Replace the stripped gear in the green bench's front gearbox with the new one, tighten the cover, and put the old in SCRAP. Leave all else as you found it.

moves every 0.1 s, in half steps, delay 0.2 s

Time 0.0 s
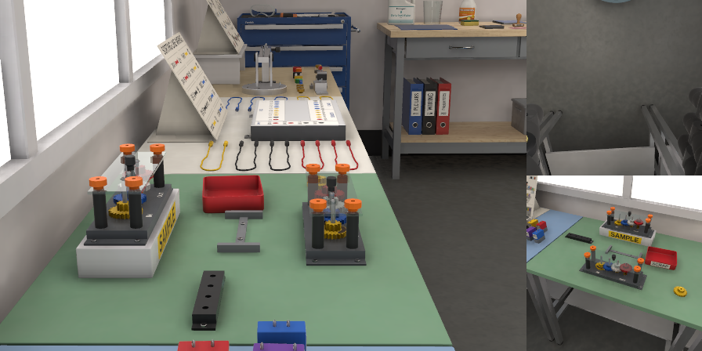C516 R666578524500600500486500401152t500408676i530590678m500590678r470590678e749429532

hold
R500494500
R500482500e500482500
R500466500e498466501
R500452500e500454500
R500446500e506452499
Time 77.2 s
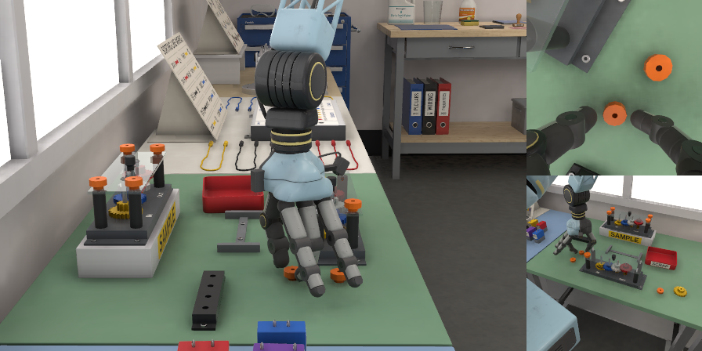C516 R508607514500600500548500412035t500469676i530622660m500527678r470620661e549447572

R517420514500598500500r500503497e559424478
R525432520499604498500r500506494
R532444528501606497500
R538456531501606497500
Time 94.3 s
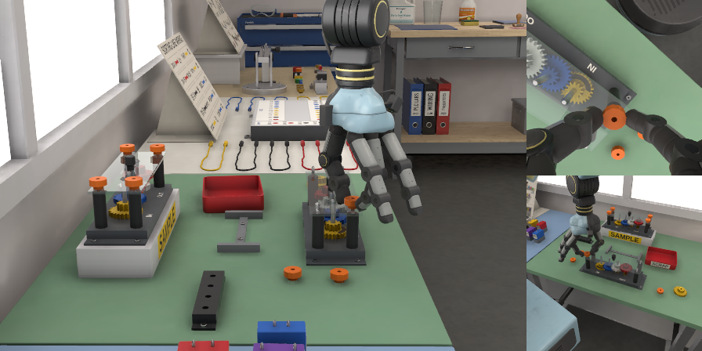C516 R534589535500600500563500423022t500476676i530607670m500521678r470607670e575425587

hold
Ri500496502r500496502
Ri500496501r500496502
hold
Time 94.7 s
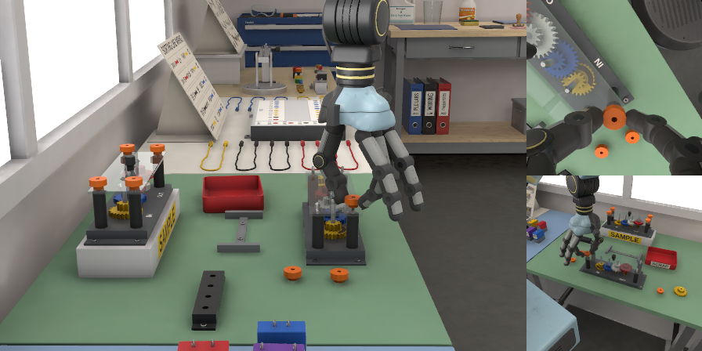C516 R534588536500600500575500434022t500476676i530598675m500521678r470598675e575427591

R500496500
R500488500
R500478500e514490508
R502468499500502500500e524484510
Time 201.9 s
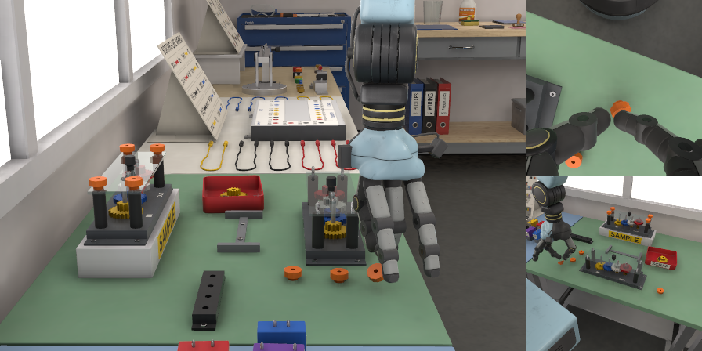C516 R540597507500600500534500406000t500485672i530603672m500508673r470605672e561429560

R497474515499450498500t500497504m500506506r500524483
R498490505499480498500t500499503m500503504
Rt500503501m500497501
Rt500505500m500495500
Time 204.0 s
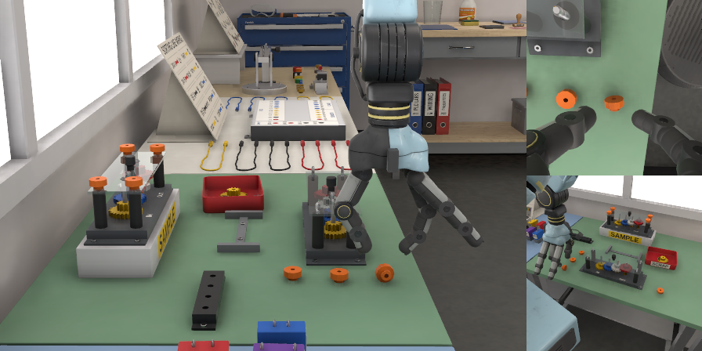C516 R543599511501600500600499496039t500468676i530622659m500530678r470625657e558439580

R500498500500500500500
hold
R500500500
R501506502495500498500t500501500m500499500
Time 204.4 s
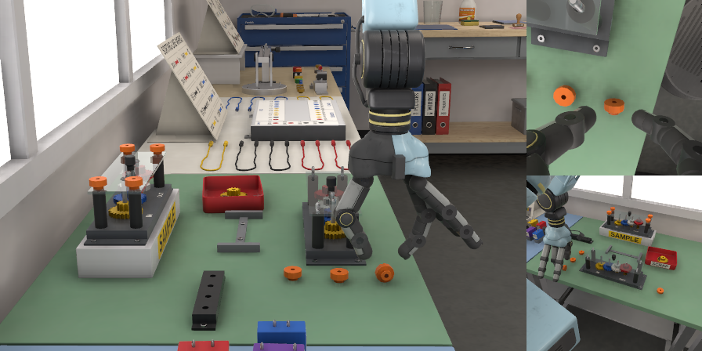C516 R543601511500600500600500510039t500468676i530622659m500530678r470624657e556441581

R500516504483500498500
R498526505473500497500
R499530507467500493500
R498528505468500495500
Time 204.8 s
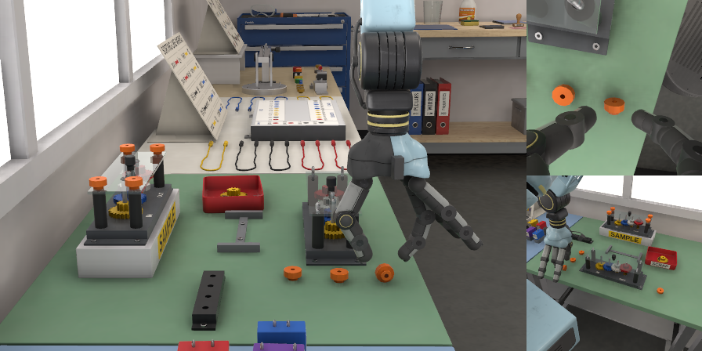C516 R543603511501600495600500510038t500468676i530622659m500530678r470624657e556443584

R498524505478500498500
R501516502
R501508497497500499500
hold
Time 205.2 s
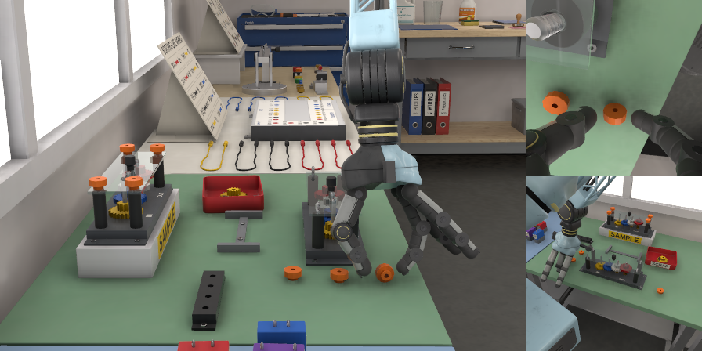C516 R543608512504597476599498510038t500468676i530622659m500529678r470624657e557453600

hold
hold
Rt500502500i500502498m500497500
Rt500505500m500495500
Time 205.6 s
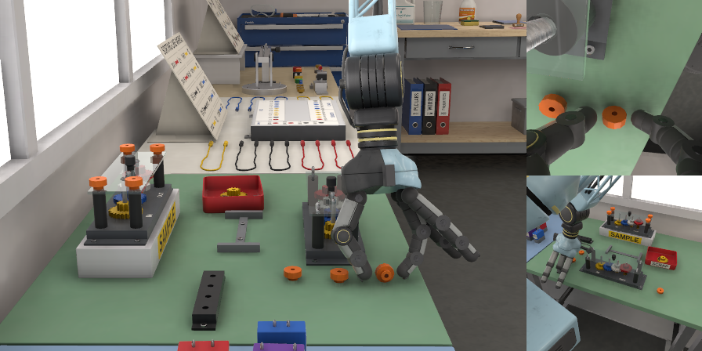C516 R543609511504597475599498510038t500468676i530622659m500529678r470624657e557454601

Rm500495500
Rt500504500i500503497m500495500
Rt500504500m500495500
Rt500504500m500495500
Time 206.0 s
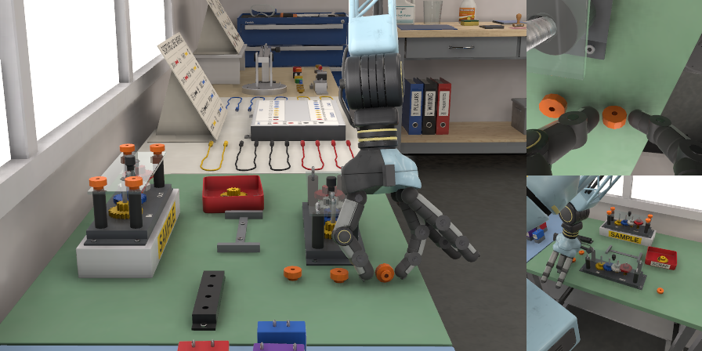C516 R543609511504597475599498510032t500471676i530621660m500526678r470624657e557454601

Rt500501500m500499500
Rt500502499i500503497m500496498r500499501
Rt500505498i500500499m500491496r500494505
Rt500507498i500496503m500488496r500493506
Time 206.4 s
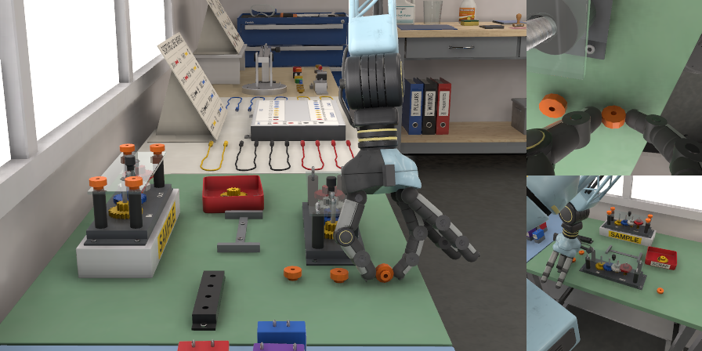C516 R543609511504597475599498510025t500474676i530621660m500522679r470624657e557454601

R500496500t500507498i500494505r500492506
R500486500i500494504r500492506
R500480500503500501500t500507498i500496503r500492506
R500478496512502500500i500497502r500492505
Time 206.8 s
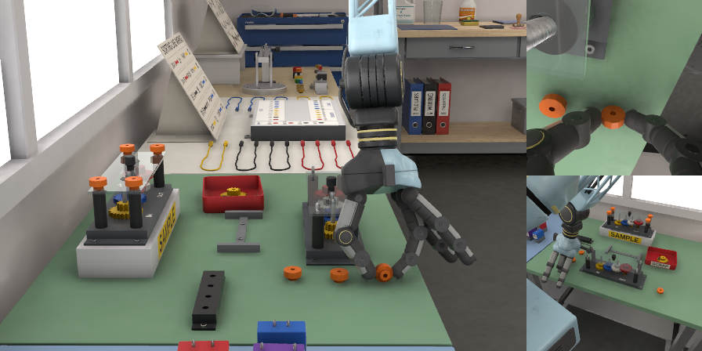C516 R543609511504597475599498510023t500475676i530614666m500521677r470618662e557454601

R499482489523502501500i500495503r500492505
R498486485531502499500i500497502r500492505e478468411
R497492483534504499500i500497502r500492505e474480404
R496496484536504498500i500497502r500492505
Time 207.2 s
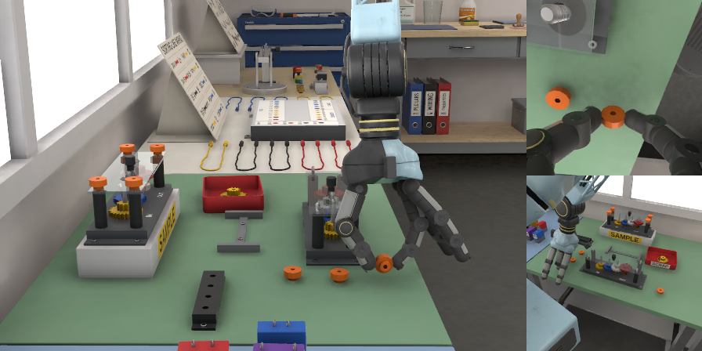C516 R543605511504598482600498509022t500475676i530609670m500521678r470608669e557448595

R496498481536502498500i500498501r500493503
R495498480536504498500
R497500483536504498500
R497500483536504498500i500498501r500498501
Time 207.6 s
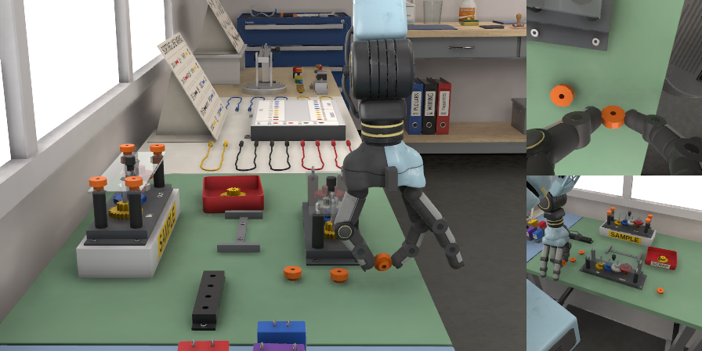C516 R542604508505600506600495506022t500475676i530605672m500521678r470599675e552445575

R497502483535504497500
R497502483535502497500
R497504483537502496500i500497501
R497504483537504496500
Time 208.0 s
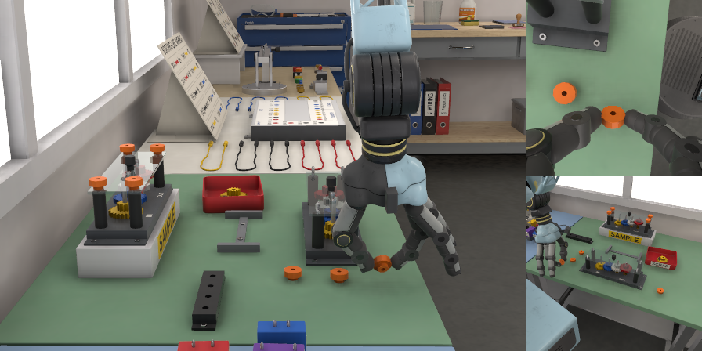C516 R542604505506596527600493502022t500475676i530604672m500521678r470596676e546448556

R496504484535504497500i500497501e476546417
R497506486534504495500i500496502
R497506486534502495500i500495502
R496508484536502494500
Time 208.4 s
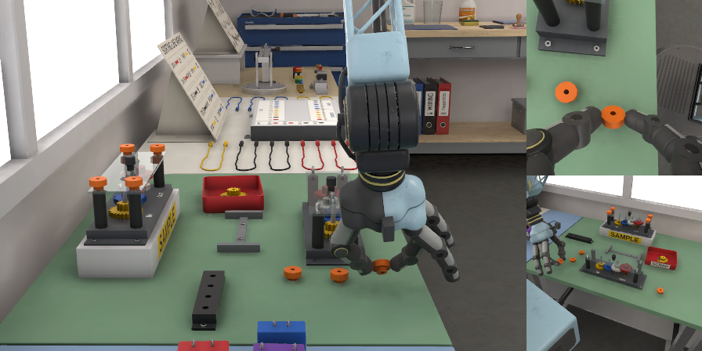C516 R541604502510585551599490497022t500475676i530600674m500521678r470595676e542455539

R498508485536502494500
R498512485536504494500
R497514486534504495500
R499518489534502495500
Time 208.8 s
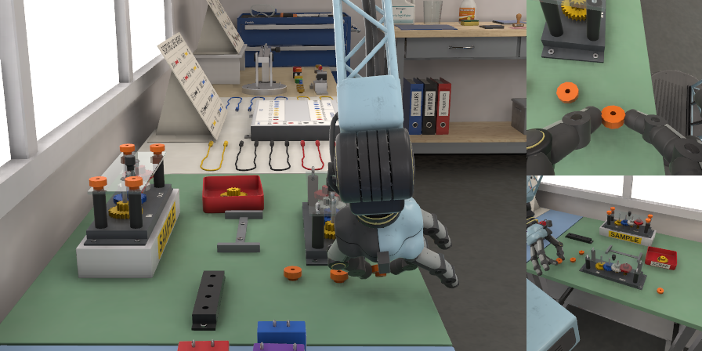C516 R540605499516570570599486492022t500475676i530595676m500521678r470595676e538466523

R499522494528502493500
R501522497516500496500
R498518501
hold
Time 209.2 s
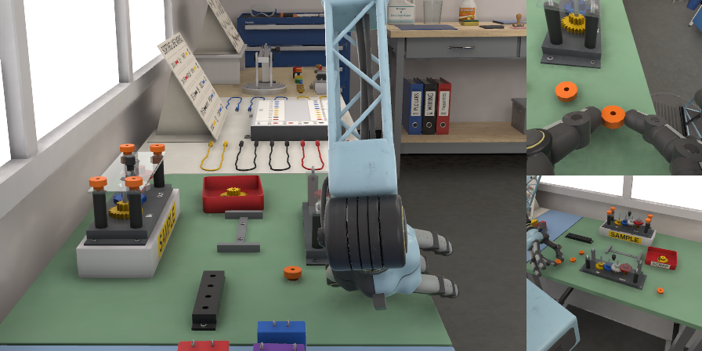C516 R540608497520551583598484486022t500475676i530595676m500521678r470595676e537480508

hold
Rt500506498m500491497
Rt500502499m500496499
R501502502500500500500t500499500m500501500
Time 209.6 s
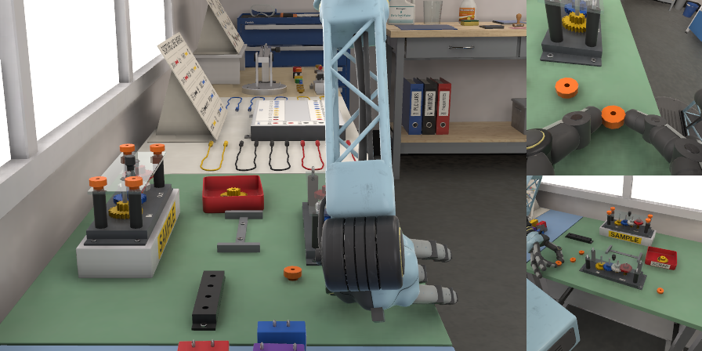C516 R539610497520549585598484486022t500475675i530595676m500521678r470595676e537483507

hold
R500500500t500499500
Rt500498500m500500499
Rt500496500m500501499
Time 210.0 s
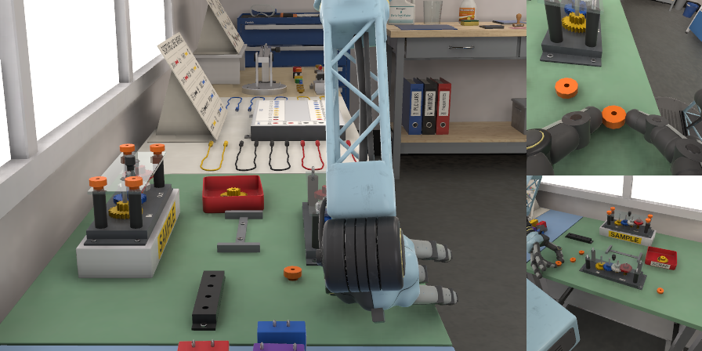C516 R540610497520549585598484486024t500475675i530595676m500523678r470595676e537483506

Rt500492501i500507497m500506500r500507497
Rt500491501i500518490m500507501r500517491
Rt500491501i500520488m500505501r500519489
Rt500492501i500517488m500502500r500516489
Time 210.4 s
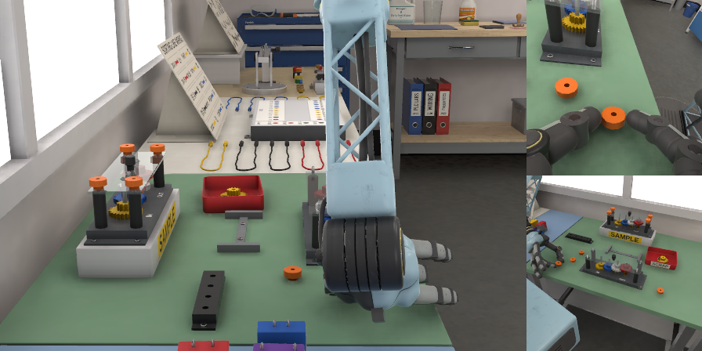C516 R539610497520549585598484486029t500473675i530596675m500525677r470596676e537483506

Rt500493501i500513490r500513490
Ri500509493r500510492
Rr500507494
Rt500495501i500503498r500504497
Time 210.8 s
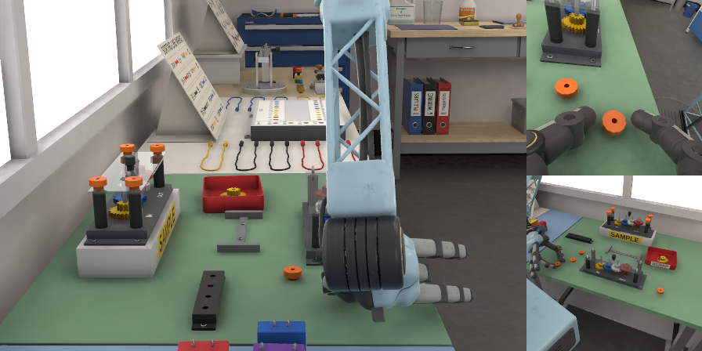C516 R540610497520549585598484486039t500467675i530618662m500529678r470617663e537483506

hold
R501492502
R501478502497500499500e501478518
R499470503478502506500t500500501e502444552
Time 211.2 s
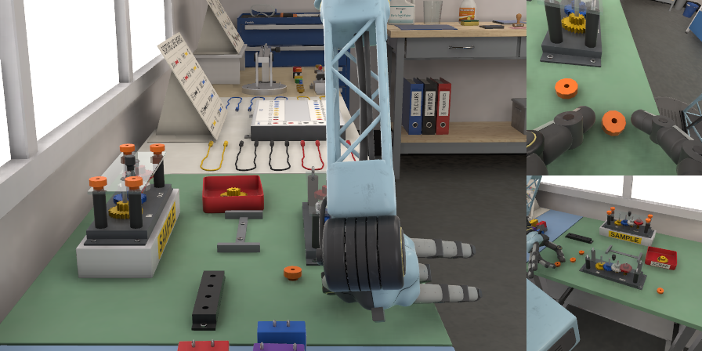C516 R540610497520549585598485486039t500467675i530625657m500529678r470625657e537483506

R500474504452504513500t500504500e506404597
R499478507439506518500t500505499e513386626
R502482508436506517500t500504499
R501486506438506516500
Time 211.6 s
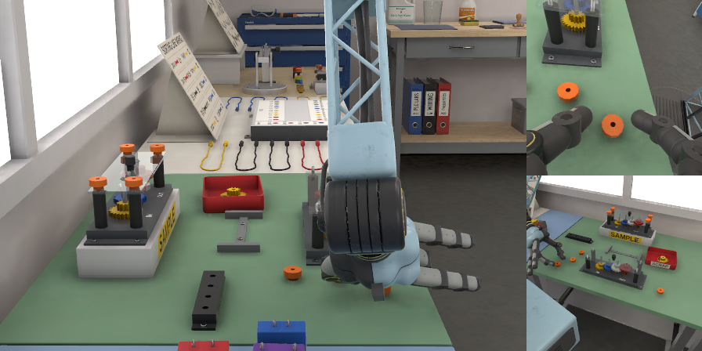C516 R539606497518562576598487487042t500464676i530624657m500529678r470625657e538472516

R502488508440506515500
R503488510440506515500t500501500
R503488510438506516500e543438639
R503490510438504516500e547450637
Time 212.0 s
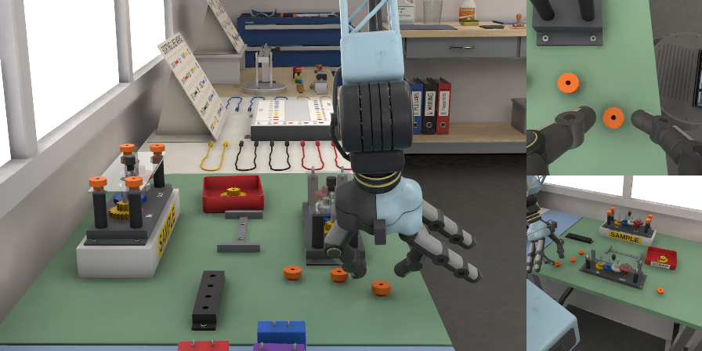C516 R540604498511590543599494488039t500468676i530624657m500529678r470624657e543452541

R503490510450504512500
R503494505472502507500
hold
R499502498497500499500
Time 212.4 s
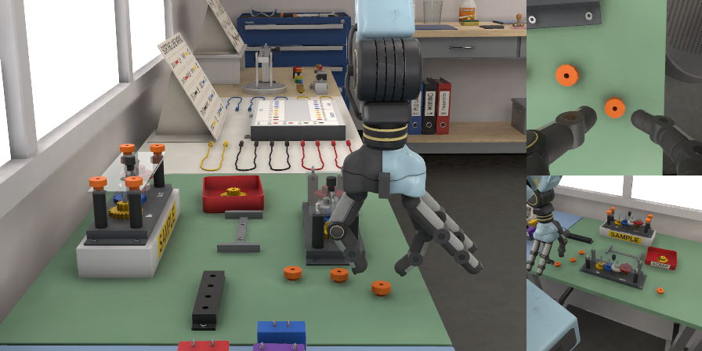C516 R540602499501600505599500486038t500468676i530624657m500529678r470624657e552442565

hold
hold
R501510502500488500500
R501520502500476500500
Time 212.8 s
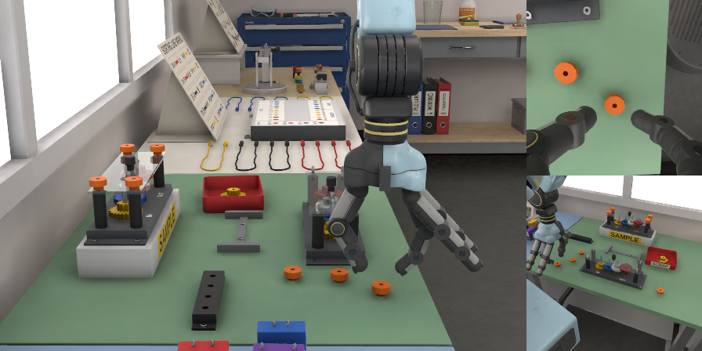C516 R540602499500600500599500486038t500468676i530624657m500529678r470624657e553441568

R501528502500474500500
R500530500500480500500
R500526500
R500520500
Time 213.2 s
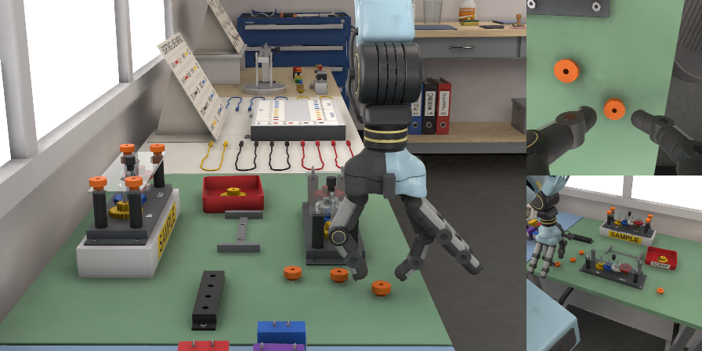C516 R540605499500600500600500499038t500468676i530624657m500529678r470624657e550444568

R500512500
hold
hold
hold
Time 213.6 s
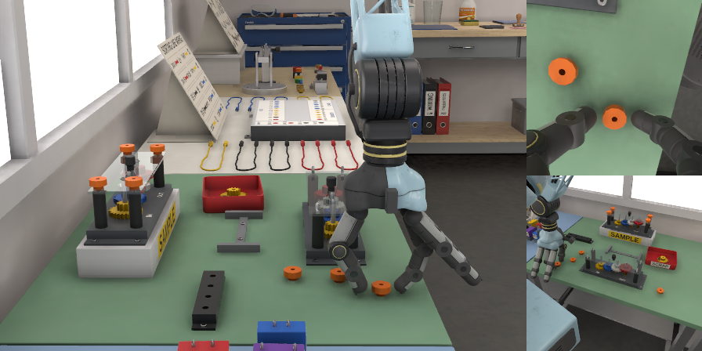C516 R540610499500600500600500503038t500468676i530624657m500529678r470624657e548448567

Rt500503500m500497500
Rt500504500m500495500
Rt500504500
Rt500504500m500495500
Rt500504500m500495500
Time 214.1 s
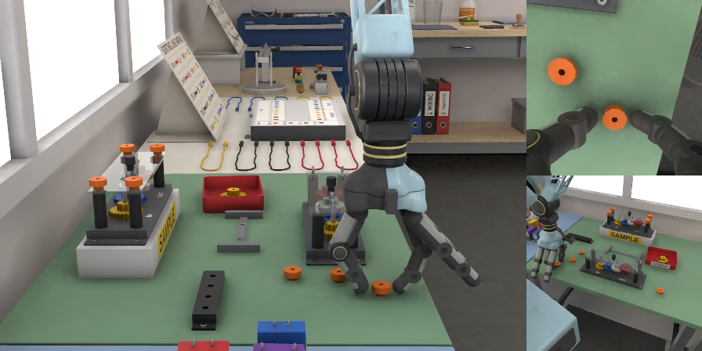C516 R540610499500600500600500503034t500470676i530624657m500527678r470624657e548448567

Rt500504500m500495500
Rt500504500m500495500
Rt500502500m500496499
Rt500506498i500497502m500490496r500497503
Rt500510496i500493506m500484493r500493506
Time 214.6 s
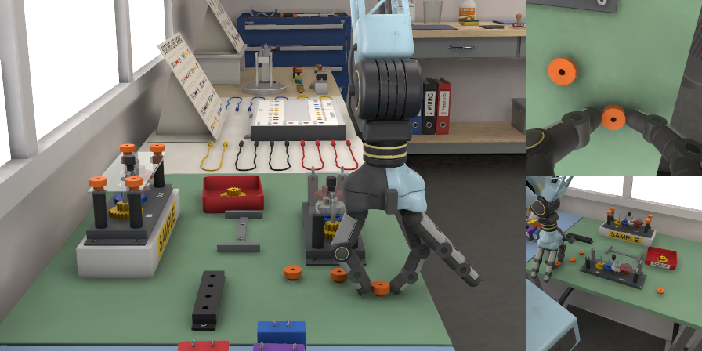C516 R540610499500600500600500503024t500474676i530624657m500522678r470624657e548448567

R501488502500498500500t500511496i500493506m500483493r500491508
R501470502500494500500t500512496i500492506m500483494r500492506
R501446506500486500500i500492506r500492506e528468530
R498426513500476500500i500492506r500494505
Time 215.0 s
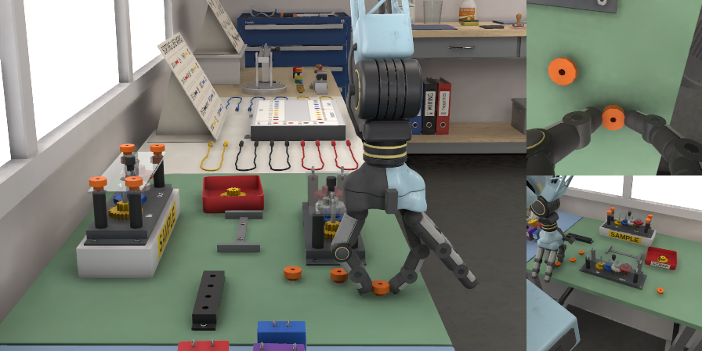C516 R540609499500600500600500503022t500475675i530619662m500520677r470619662e548447567

R494416526500468500500i500492505
R495420540500464500500
R493432552499462498500r500498501
R487446562499460498500i500494503r500496502
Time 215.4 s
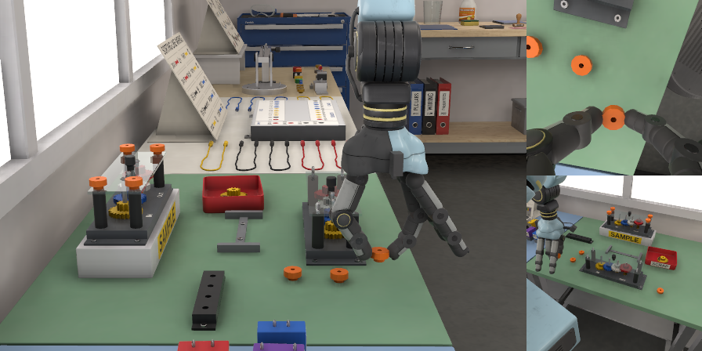C516 R540595502500600500598500519022t500476675i530610669m500521678r470608670e557438575

R486458570499460498500i500493504r500495503e548492586
R487468579500460500500i500493504r500495503e547498584
R486476586500462500500i500495502r500495503e548502581
R485484588500466500500e547506577
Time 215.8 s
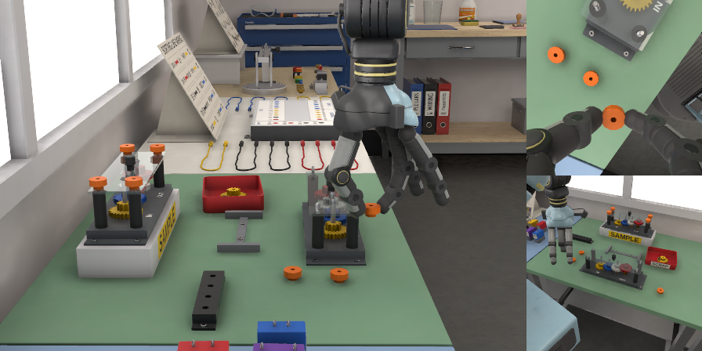C516 R537583514500600500589500546022t500476675i530602673m500521678r470605672e568433590

R486492577500472500500
R489496559500480500500i500498501r500499500
R494498535500490500500
R497500515502496499500
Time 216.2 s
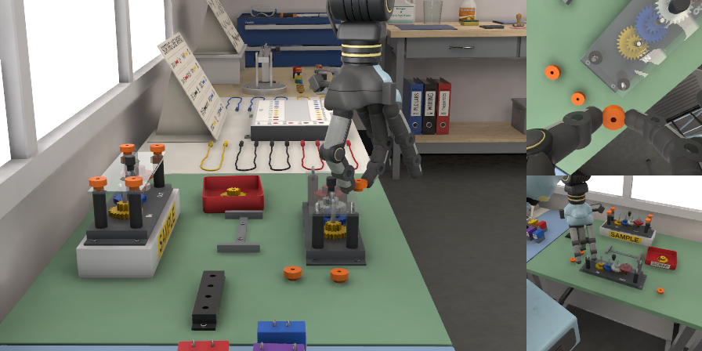C516 R535579529500600500576500564022t500476675i530597675m500521678r470601674e578433606

Rr500497501
R500500500
hold
R501510502r500497501
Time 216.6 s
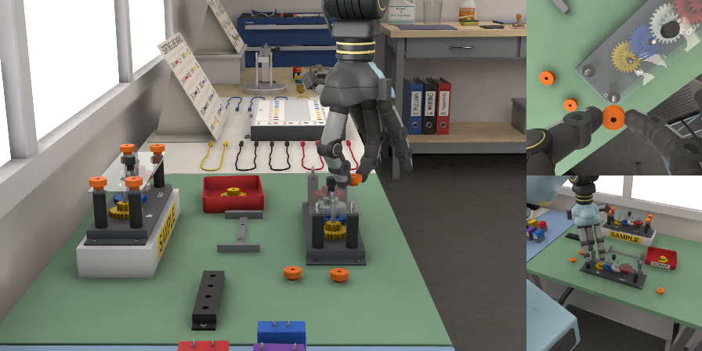C516 R534579536500600500571500570022t500476675i530595676m500521678r470600674e580434610

R501526502
R500536500
R500534500
R500528500
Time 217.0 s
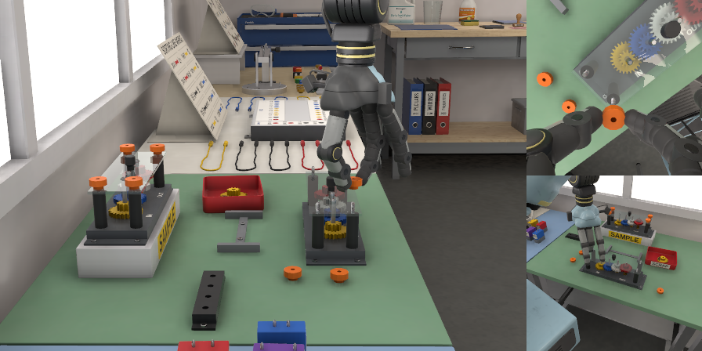C516 R534581536500600500572500570022t500476675i530595676m500521678r470596676e578435610

R501524502
R500516500
hold
hold
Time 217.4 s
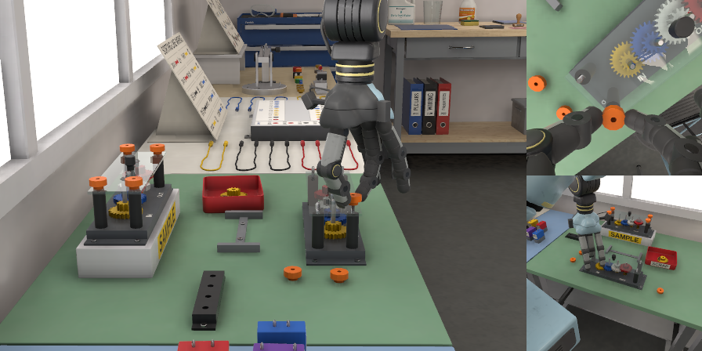C516 R534588536501600500572500570022t500476675i530595676m500521678r470594676e574439609

R501500502
hold
R501500502500520500500
R501500502500556500500e502484483
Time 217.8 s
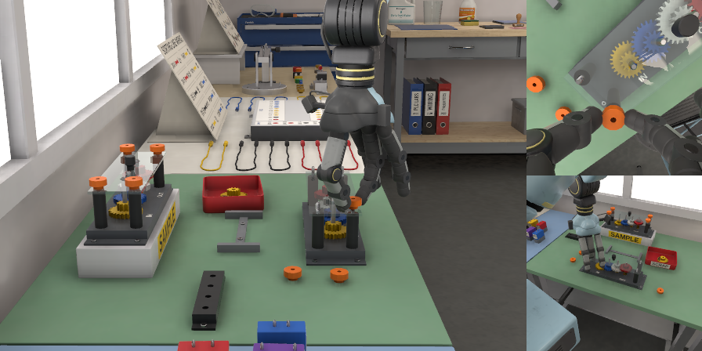C516 R534589536500600500571500570022t500476675i530595676m500520678r470594676e573439609

R500500500500582500500
R502500499500590500500
R502500499500592500500e504470461
R500500500500592500500
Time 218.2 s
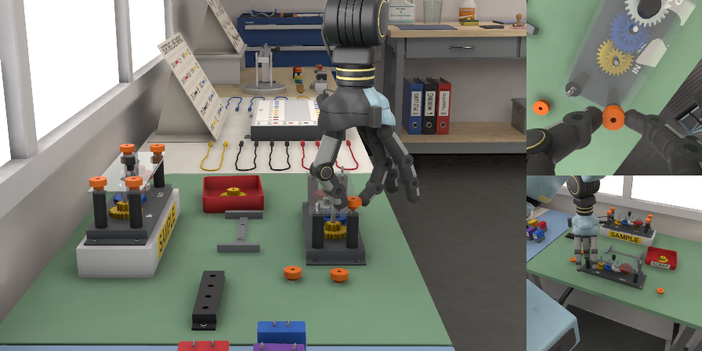C516 R534589536500600500594500535021t500476675i530595676m500520678r470594676e574436605

R500500500500592500500
R500500500500592500500
R500500500502594499500e501474456
R500500500502596499500
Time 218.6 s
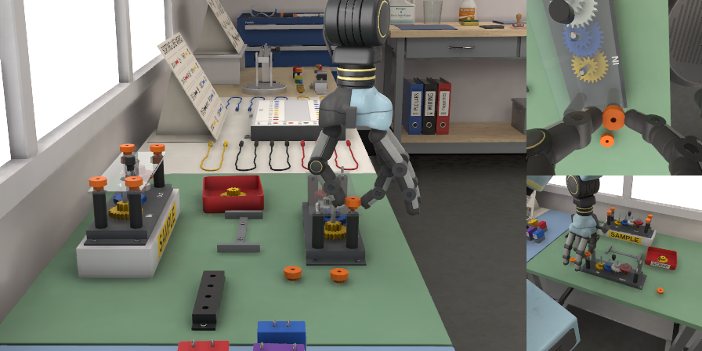C516 R534589536500600500595500470021t500476675i530595676m500520678r470594676e574430596

R500500500500598500500
R500500500500598500500
R500500500500598500500
R500500500500588500500
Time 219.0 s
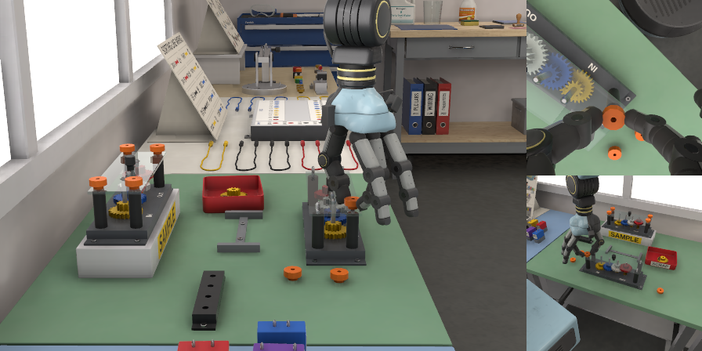C516 R534589536500600500553500415021t500476675i530595676m500520678r470594676e575424586

R500500500500552500500
hold
hold
R503500498t500510497m500484495
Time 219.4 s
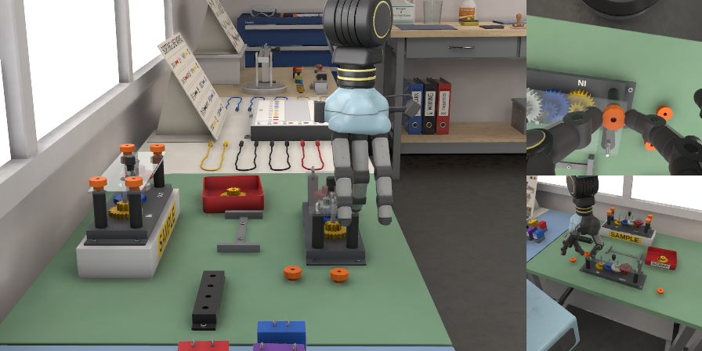C516 R534589536500600500506500400021t500476675i530595676m500521678r470594676e576420577

R508500493t500504499m500493498
R517498486t500500499m500501500
R526498476t500500499
R530498467t500501499
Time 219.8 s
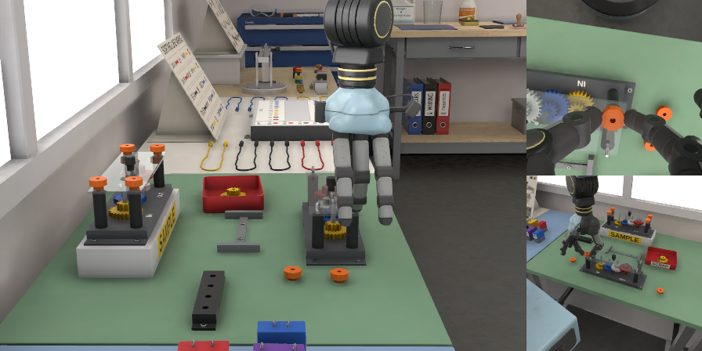C516 R534589535500600500506500400023t500474676i530595676m500520678r470594676e576420576

R525500463t500503499m500503500
R507500459t500504499m500503500
R489498460t500501499i500505497m500506500r500506497
R472498466i500517491r500516491
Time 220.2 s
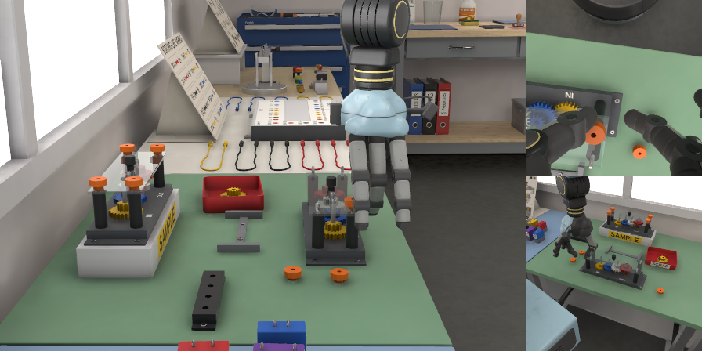C516 R540589529500600500506500400029t500469676i530595676m500522678r470594676e576418571

R460500474i500520489m500504500r500517491e478520506
R448500488t500497500i500519488r500516490
R450502505t500495501i500512491r500513491
R461500524t500493501r500512491
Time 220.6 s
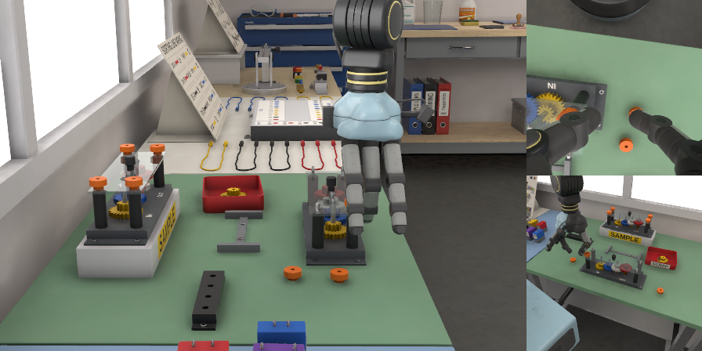C516 R535588522500600500506500400031t500473674i530613667m500527678r470610668e573420568

R476500539t500493502i500505496r500509493
R498500545t500493502i500505496
R518500540i500504496
R532500528t500496501r500501499
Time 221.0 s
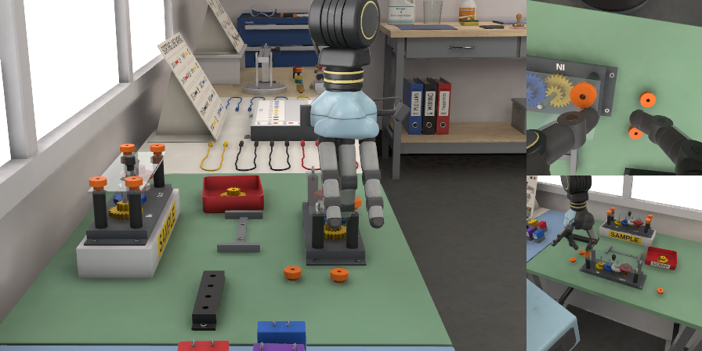C516 R528589528500600500506500400035t500469675i530621660m500528678r470623658e571423574

R537500516i500503497
R537500505t500501500i500505496
R534500495
R531500482t500503499i500503497
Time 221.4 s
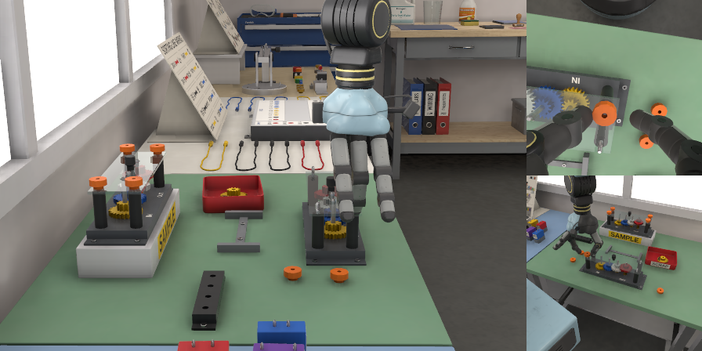C516 R534589533500600500507500400040t500464677i530621660m500528678r470624657e575420576

R526498472t500504499
R509498463t500505499
R490500462t500506499
R472500466
